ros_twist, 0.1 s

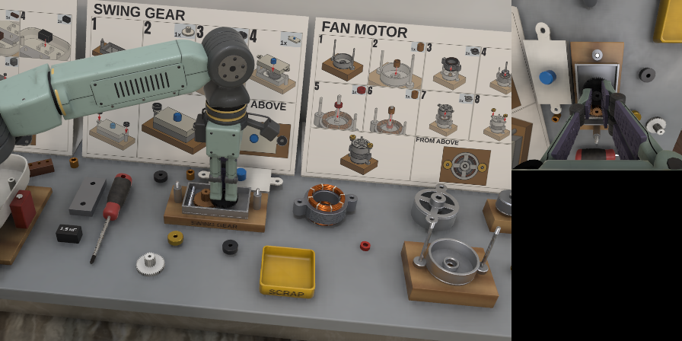R 670 -412 62, 0 0 -100, -98 18 0, 14. Camera -65 -363 686, 78 -11 -62, -10 -99 5

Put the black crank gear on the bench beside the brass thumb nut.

twist: {linear: {x: 0.001, y: 0.001, z: 0.078}, angular: {x: 0.00, y: 0.00, z: 0.00}}
gripper: {position: 0.009}
